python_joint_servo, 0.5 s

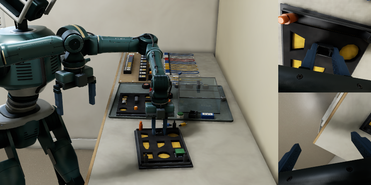R joints 111 22 -92 87 -71 97 -114, 465 -64 269, 0 0 -100, 0 100 0, 110. L joints 87 62 -102 100 86 -75 -1, 451 331 34, 0 0 -100, 63 78 0, 32. Torso joints 356. Base. Camera 1443 -708 772, -68 63 -37, 68 73 0
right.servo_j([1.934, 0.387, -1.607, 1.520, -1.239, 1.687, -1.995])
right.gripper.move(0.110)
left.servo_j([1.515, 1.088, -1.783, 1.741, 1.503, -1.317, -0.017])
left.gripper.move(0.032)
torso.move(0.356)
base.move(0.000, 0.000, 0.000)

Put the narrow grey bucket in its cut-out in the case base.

left.servo_j([1.524, 1.096, -1.778, 1.749, 1.507, -1.330, -0.017])
left.gripper.move(0.047)
